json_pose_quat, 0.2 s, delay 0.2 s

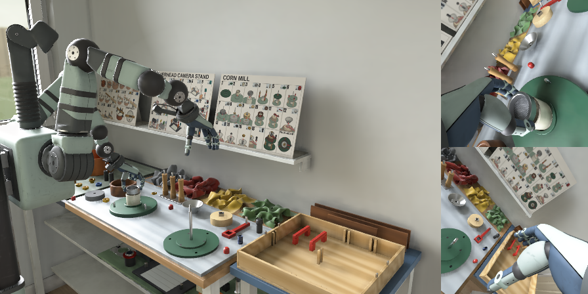R 368 -425 372, 0 0 -100, 100 0 0, 81, tips 13 -10 103, 18 89 104, 3 89 105, -11 90 102. L 449 72 102, 0 0 -100, -91 41 0, 51, tips 13 -7 105, 21 -70 105, 5 -71 105, -8 -35 47. Base. Camera -375 -1211 657, 70 66 -25, 68 -73 -1
{"right": {"position": [0.368, -0.425, 0.372], "rotation": [0.001, -0.707, -0.707, 0.000], "gripper": 0.081, "thumb": [0.013, -0.010, 0.103], "index": [0.018, 0.089, 0.104], "middle": [0.003, 0.089, 0.105], "ring": [-0.011, 0.090, 0.102]}, "left": {"position": [0.449, 0.072, 0.102], "rotation": [0.001, -0.542, 0.840, 0.000], "gripper": 0.051, "thumb": [0.013, -0.007, 0.105], "index": [0.021, -0.070, 0.105], "middle": [0.005, -0.071, 0.105], "ring": [-0.008, -0.035, 0.047]}, "base": [0.000, 0.000, 0.000]}

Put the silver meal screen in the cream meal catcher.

{"right": {"position": [0.369, -0.425, 0.372]}, "left": {"position": [0.449, 0.072, 0.097], "gripper": 0.037, "thumb": [0.014, -0.025, 0.103], "index": [0.020, -0.061, 0.105], "middle": [0.005, -0.061, 0.103]}}
